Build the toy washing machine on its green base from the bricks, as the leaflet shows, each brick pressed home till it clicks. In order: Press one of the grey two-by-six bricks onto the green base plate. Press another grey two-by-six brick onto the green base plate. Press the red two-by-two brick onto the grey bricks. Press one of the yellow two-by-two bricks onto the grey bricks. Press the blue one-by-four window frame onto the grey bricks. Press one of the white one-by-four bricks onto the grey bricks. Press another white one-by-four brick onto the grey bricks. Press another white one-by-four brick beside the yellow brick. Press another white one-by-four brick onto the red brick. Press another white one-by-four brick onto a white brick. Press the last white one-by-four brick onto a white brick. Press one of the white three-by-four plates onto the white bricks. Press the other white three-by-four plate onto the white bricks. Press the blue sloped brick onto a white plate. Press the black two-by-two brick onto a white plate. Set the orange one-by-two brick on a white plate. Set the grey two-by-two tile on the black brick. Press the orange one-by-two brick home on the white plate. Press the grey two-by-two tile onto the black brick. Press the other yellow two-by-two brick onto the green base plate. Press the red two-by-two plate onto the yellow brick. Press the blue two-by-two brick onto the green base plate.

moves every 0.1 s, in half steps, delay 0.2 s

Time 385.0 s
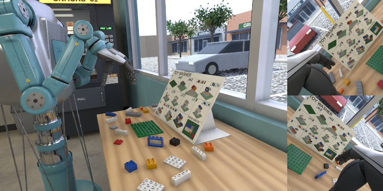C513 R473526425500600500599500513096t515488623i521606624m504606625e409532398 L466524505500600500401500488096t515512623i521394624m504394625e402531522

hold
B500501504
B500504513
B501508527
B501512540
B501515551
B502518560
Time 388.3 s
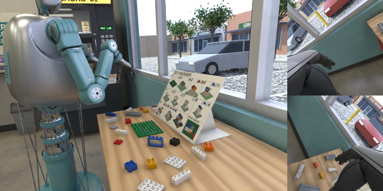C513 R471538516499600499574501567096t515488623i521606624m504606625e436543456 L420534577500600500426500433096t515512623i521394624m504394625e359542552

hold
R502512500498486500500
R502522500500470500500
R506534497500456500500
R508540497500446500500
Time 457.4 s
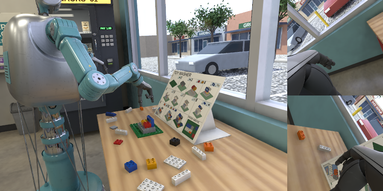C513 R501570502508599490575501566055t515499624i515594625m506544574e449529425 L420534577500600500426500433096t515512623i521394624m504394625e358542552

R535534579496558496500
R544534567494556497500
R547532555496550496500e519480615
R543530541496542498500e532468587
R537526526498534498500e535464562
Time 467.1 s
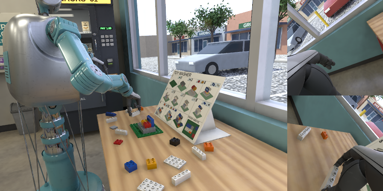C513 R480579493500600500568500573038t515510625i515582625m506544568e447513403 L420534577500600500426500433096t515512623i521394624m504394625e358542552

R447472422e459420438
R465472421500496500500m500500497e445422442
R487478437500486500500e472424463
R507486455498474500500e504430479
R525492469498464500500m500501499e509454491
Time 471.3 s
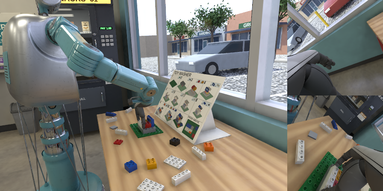C513 R492583457500600500470500595039t516509625i516581625m506545563e453501399 L420534577500600500426500433096t515512623i521394624m504394625e358542552

R500514496t501517498i501484498
R500512496t499500500i500499500
R500508498t500499500i500501500
R500504498t500498500i500501500
R500500498t500499500i500502500
R500498498t500498500i500502500
Rt500493500i500510500m500499504
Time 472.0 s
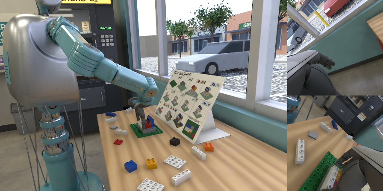C513 R491583457500600500470500595042t515506624i516583625m506545563e452501399 L420534577500600500426500433096t515512623i521394624m504394625e359542552

R500494500i500511500m500500506
R500470500t500496500i500508500m500500506
R498444504500502500500i500502500m500500506e504458483
R493434523500508500500m500500505
R487438548500516500500m500499504
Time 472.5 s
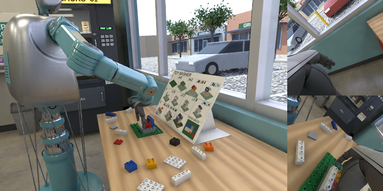C513 R492579456500600499470501595054t515500625i515594625m506544569e452496396 L420534577500600500426500433096t515512623i521394624m504394625e359542552

R482460573500524500500m500500503
R476486589500526502500e534478514
R475502595502526502500
R474508594502526500500e540504530
R474512592502526500500e512556531
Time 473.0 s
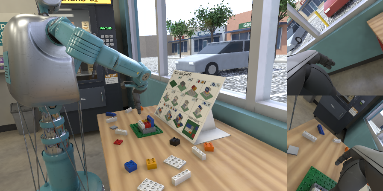C513 R487569473499600499488501599053t515500625i515594625m506544574e459488398 L420534577500600500426500433096t515512623i521394624m504394625e358542552

R475516597502526500500e488602538
R475518599502526500500e475620549
R475520599502526498500
R475520597502526498500
R473520598502528500500
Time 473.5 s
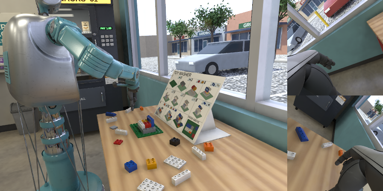C513 R481572496499600499509501600053t515500625i515594625m506544574e458506406 L420534577500600500426500433096t515512623i521394624m504394625e358542552

R475520597500528500500
R475520597500526498500
R476520589500524498500
R479520579502522498500
R483522560502516498500
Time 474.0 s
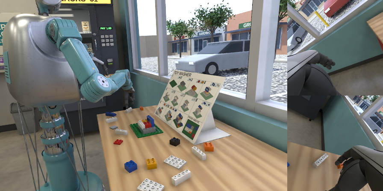C513 R473578525499600500536501593053t515500625i515594625m506544574e447535434 L420534577500600500426500433096t515512623i521394624m504394625e358542552

R489522542500510500500
R495514523500506500500
hold
hold
hold
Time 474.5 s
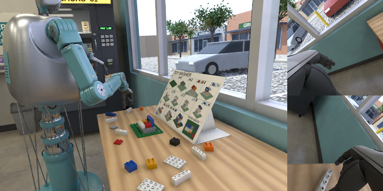C513 R470582537500600500546500589053t515500625i515594625m506544574e442540445 L420534577500600500426500433096t515512623i521394624m504394625e358542552

R500514498
R500528498
R498532498
R498528500
R500518500
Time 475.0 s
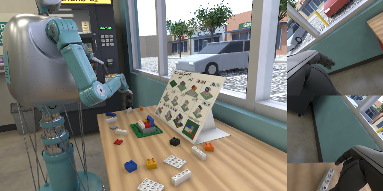C513 R470585537500600500546500589053t515500625i515594625m506544574e441540445 L420534577500600500426500433096t515512623i521394624m504394625e358542552

hold
hold
hold
Rt500505500i500493500
Rt500511500i500488500
Rt500511500i500487500
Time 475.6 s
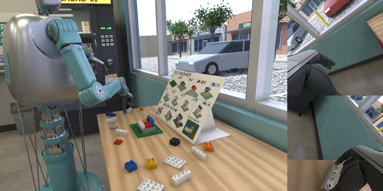C513 R470589537500600500546500589053t515500625i515594625m506544574e440540445 L420534577500600500426500433096t515512623i521394624m504394625e358542552

Rt500511500i500494500
Rt500499500i500499500
Rt501510499i501488499m500500498
Rt501522498i502475497m500500497
Rt502532495i503468494
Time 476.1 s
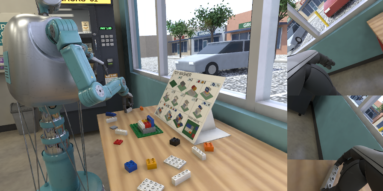C513 R470589537500600500546500589040t515508625i515584625m506544574e440540445 L420534577500600500426500433096t515512623i521394624m504394625e358542552

R500484500m500500497
R500454498t502534494i503468493m500500497
R508436479500506500500t502534493m500500497
R520440445500516500500m500500497
R529454416500522500500m500500497
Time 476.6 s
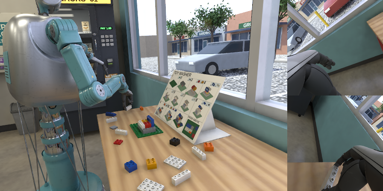C513 R470581535500600500547500588038t515509625i516581625m506544569e442540443 L420534577500600500426500433096t515512623i521394624m504394625e358542552

R531468404500524500500
R533476402500524500500t503532494m500500497
R535480401500524500500t503530494i502469493m500500497
R535480399498526500500t503529495i502471494
R535482399498526500500t502527496i502472495m500501498
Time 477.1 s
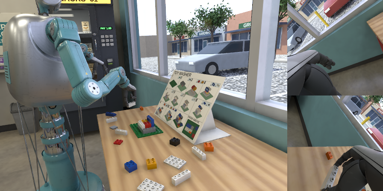C513 R479572510500600501565499576038t515510624i516582625m506544565e440533423 L420534577500600500426500433096t515512623i521394624m504394625e358542552

R535482399498524500500t502526496i503473495
R535484401500524500500i502474495
R535486401500524500500t501525496i502475495
R535490399498524500500
R535494397498524500500i503475496
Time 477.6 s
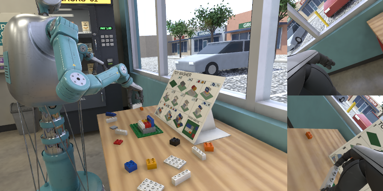C513 R488567483500600501581500559039t516510624i514582625m506545563e433521405 L420534577500600500426500433096t515512623i521394624m504394625e358542552

R535496397498524498500
R535502399498524498500
R535508399500526500500
R530526414500524500500t501526496i503474495
R521548439498518500500
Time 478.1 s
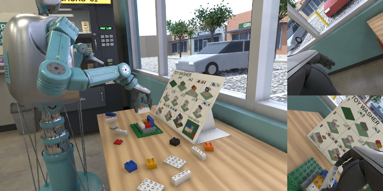C513 R497567459500600501591500542039t516509624i515582625m506545563e425514396 L420534577500600500426500433096t515512623i521394624m504394625e358542552

R512560466498512498500
R505558487
R500542498
R500520502t501527496i502473495
hold
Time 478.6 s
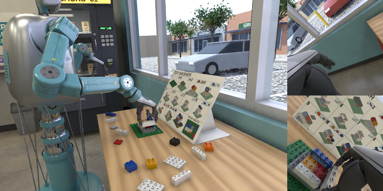C513 R501579447500600500595500530039t515510624i516582625m506545563e420516398 L420534577500600500426500433096t515512623i521394624m504394625e358542552

hold
hold
R499500506
R499502510
R501504508
R500506502
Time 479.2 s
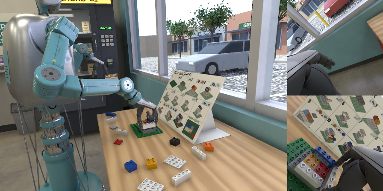C513 R501581448501600500595500530039t515510624i515582625m506545563e420518399 L420534577500600500426500433096t515512623i521394624m504394625e358542552

R500506500
R500506500
hold
hold
hold
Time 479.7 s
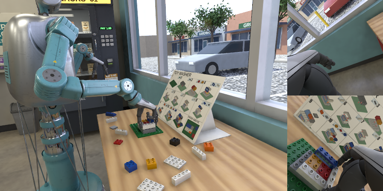C513 R501582449501600500595499530039t515509624i515582625m506545563e420519400 L420534577500600500426500433096t515512623i521394624m504394625e358542552

hold
hold
R498502498
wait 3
R500506500
R500510500
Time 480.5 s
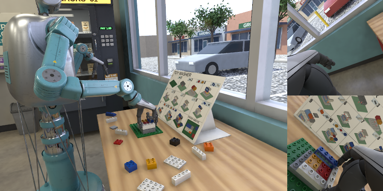C513 R501582449501600500595499530039t515510624i515582625m506545563e419519400 L420534577500600500426500433096t515512623i521394624m504394625e358542552

R500514500
R500518498
R500520498
R498520498
hold
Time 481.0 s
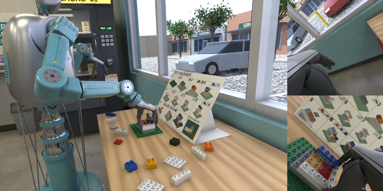C513 R501584449501600500595499530039t515509624i515581625m506545563e420519400 L420534577500600500426500433096t515512623i521394624m504394625e358542552

R500520498
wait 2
R498516498t501521498i502480497
R498512498t500507500i500493500
R498510498t500499500i500501500
R498506498t500499500i500501500
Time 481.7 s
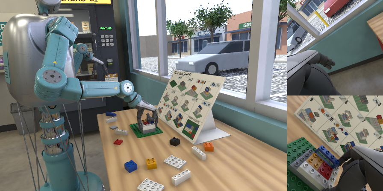C513 R501584449501600500595499530040t515508624i515581625m506545563e420520400 L420534577500600500426500433096t515512623i521394624m504394625e358542552

R500500500t500498500i500501500
R500494500t500497500i500501500
Rt500495500i500506500m500500502
R500492500t500492500i500511500m500499505
R500470500t500495500i500509500m500498507
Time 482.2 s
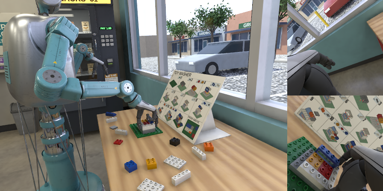C513 R500584449500600500595500530045t515505624i515585625m506545563e419519400 L420534577500600500426500433096t515512623i521394624m504394625e358542552

R500446502i500504500m500499508
R498440502500490500500m500500506
R493448509500478502500
R481462526500466502500m500500502
R467474546500456500500
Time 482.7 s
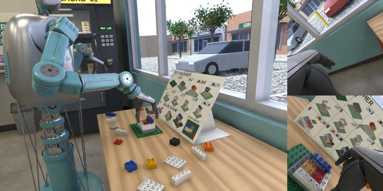C513 R500572449500600500593500537053t515500624i515593625m506544573e421512395 L420534577500600500426500433096t515512623i521394624m504394625e358542552

R453486562500448500500m500500501
R446494573500440500500
R443498579500434500500
R439502581502432502500
R439504581502432502500
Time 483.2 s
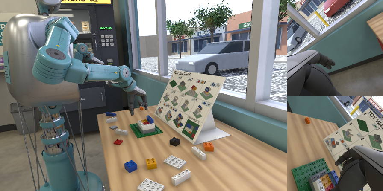C513 R487568466501600500563500577053t515500624i515593625m506544574e432501390 L420534577500600500426500433096t515512623i521394624m504394625e358542552

R441504581500432502500
R444502575500438502500
R449504566502444502500
R454504560502448500500e557510544
R458504557500450500500e529546541
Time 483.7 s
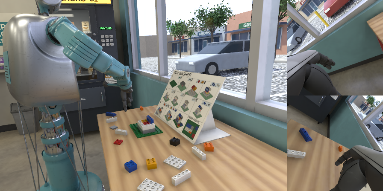C513 R472569486500600500510500600053t515500624i515593625m506544574e457492398 L420534577500600500426500433096t515512623i521394624m504394625e358542552

R460502555500454502500
R465502548500460502500
R476502533500474500500
R490500515502488500500
hold
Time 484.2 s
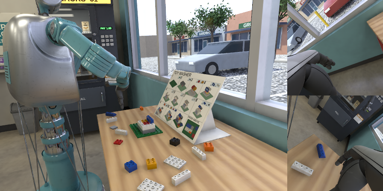C513 R463570498500600500473500596053t515500624i515593625m506544574e461503407 L420534577500600500426500433096t515512623i521394624m504394625e359542552

hold
hold
hold
B499497500
B495490500
B491480500
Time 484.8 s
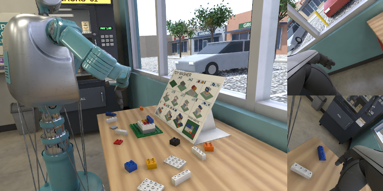C513 R462570499500600501471499596053t515500624i515593625m506544574e461505408 L420534577500600500426500433096t515512623i521394624m504394625e359542552

B486469499
B481460499
B478452500
B476447500
B474443500
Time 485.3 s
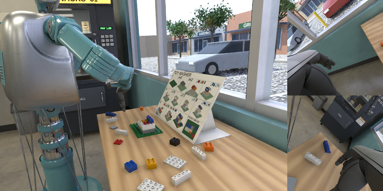C513 R467570483500600500471500596053t515500624i515593625m506544574e465505394 L425534561500600500426500433096t515512623i521394624m504394625e363542539

B473442499
B474443499
B475445500
B477450500
B480457500
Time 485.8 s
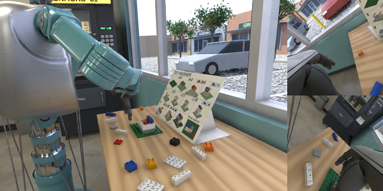C513 R479570447500600501471499596053t515500624i515593625m506544574e477505355 L437534524500600500426500433096t515512623i521394624m504394625e375542500

B484465500
R498500502 B488474500
B493484500
B497494500
hold
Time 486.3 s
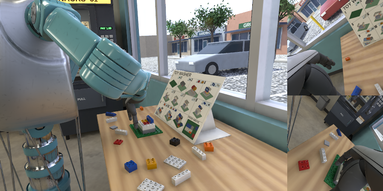C513 R484570428500600501471499596053t515500624i515593625m506544574e483505337 L442534506500600500426500433096t515512623i521394624m504394625e381542481

hold
hold
hold
hold
hold
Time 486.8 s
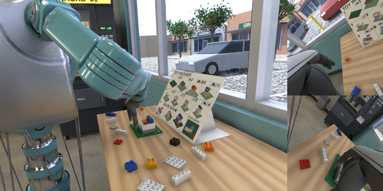C513 R484570428500600501471499596053t515500624i515593625m506544574e483505337 L442534506500600500426500433096t515512623i521394624m504394625e381542481

R488502515502486498500
R477504531502474496500
R472506539501468494500
R470506540503464492500
R468504540503464494500
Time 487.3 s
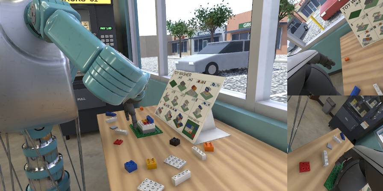C513 R481570432502600502460499591053t515500624i515593625m506544574e483509340 L442534506500600500426500433096t515512623i521394624m504394625e381542481

R469506542503464494500
R469508542503464494500
R469508542506464495500
R470510540506464495500
R472516537506464495500
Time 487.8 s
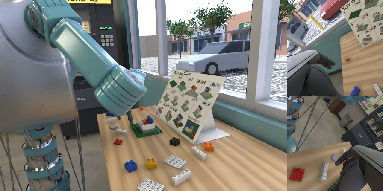C513 R472572445507599507429500570053t515500624i515593625m506544574e485521355 L442534506500600500426500433096t515512623i521394624m504394625e381542481

R476522533506468495500
R479528527506472497500
R488538515502482498500
R495542507
R500528502
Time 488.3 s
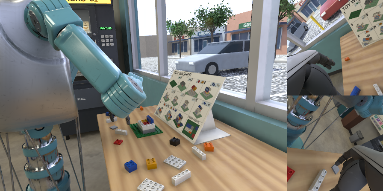C513 R466578452507599514413500549053t515500624i515593625m506544574e485526365 L442534506500600500426500433096t515512623i521394624m504394625e381542481

R500510498
hold
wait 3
R500500502
hold
R500498502
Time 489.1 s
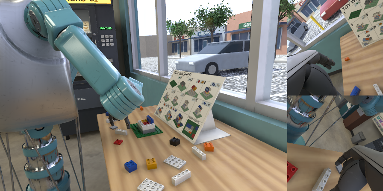C513 R466583453508599513413500549053t515500624i515593625m506544574e483528367 L442534506500600500426500433096t515512623i521394624m504394625e381542481

hold
hold
hold
R500506498502500500500
R502514498
R502520498
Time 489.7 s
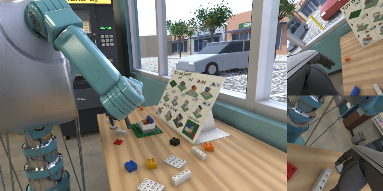C513 R466582453508599513413500549053t515500624i515593625m506544574e483528367 L442534506500600500426500433096t515512623i521394624m504394625e381542481

R500522498
R498524498
R498522500
hold
hold
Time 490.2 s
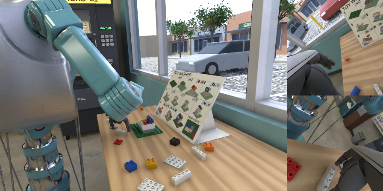C513 R466587452508599514413500549053t515500624i515593625m506544574e482529367 L442534506500600500426500433096t515512623i521394624m504394625e381542481

hold
Rt500506500i500494500
Rt500512500i500489500
Rt500513500i500488500
Rt500501500i500499500
Rt500508500i501491500m500500499
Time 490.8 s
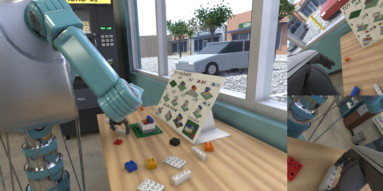C513 R466589453508599514413500549043t515507624i515586625m506544574e481529367 L442534506500600500426500433096t515512623i521394624m504394625e381542481

Rt501521498i502479498m500500497
Rt502533494i503468494
Rm500500497
R500484500t502533494i503468493m500500497
R500456500m500500497
R500442500500506502500i504467493m500500497
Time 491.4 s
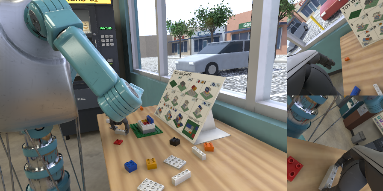C513 R466588453508599514413500549037t515511624i515583625m506544570e482529367 L442534506500600500426500433096t515512623i521394624m504394625e381542481

R500450500500516502500t503533493i504468493m500500497
R500462500500528500500
R500468502500540500500t504532494i503469493m500500497
R507468505500550500500
R515468510500560500500t503530494i502469494m500500497e469514479
